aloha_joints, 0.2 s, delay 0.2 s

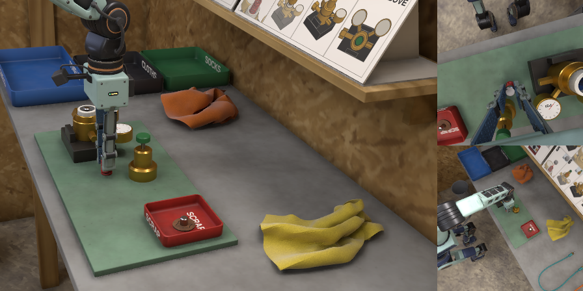R joints 38 42 44 99 -34 55 21, 535 -55 50, -1 0 -100, 1 100 0, 22. Torso joints 304. Camera 229 -1071 609, 43 79 -44, 89 -45 7
[0.665, 0.729, 0.771, 1.721, -0.601, 0.955, 0.358, 0.16, 0.304]

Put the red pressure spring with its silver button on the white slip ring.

[0.695, 0.704, 0.819, 1.706, -0.590, 1.006, 0.351, 0.11, 0.306]
